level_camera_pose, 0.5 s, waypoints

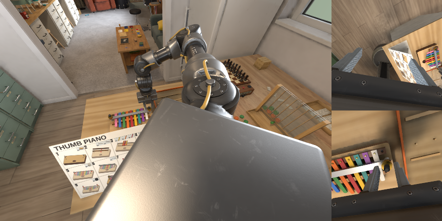R -107 618 513, 0 100 0, 97 0 25, 33. L -568 220 59, 0 100 0, 41 0 91, 110. Head -66 52. Camera 1499, 0 79 62, 100 0 0
R473654378500600500597500525033 L358555265500600500541500591110 E500500

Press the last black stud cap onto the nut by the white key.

R472643378500600500597500525066 E501500
